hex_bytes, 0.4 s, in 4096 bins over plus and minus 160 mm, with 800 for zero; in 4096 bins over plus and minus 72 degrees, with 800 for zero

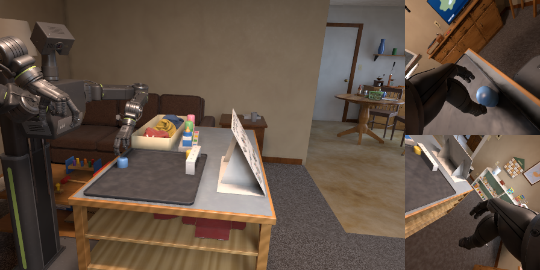R -376 188 728, 0 100 0, 98 0 18, 56, tips 13 5 105, 20 74 105, 5 74 105, -9 34 55, -18 33 50. L -356 438 1230, 0 100 1, 23 -1 97, 63, tips 12 -1 104, 20 -77 105, 6 -77 105, -8 -33 55, -18 -32 50. Base. Camera 521, 1 27 96, 100 -4 0

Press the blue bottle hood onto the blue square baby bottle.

8008008008008008004CD8008008008008008008008008008008008008008008008017F88D9800800800368800800800800800800800800800800800800800800800800800800
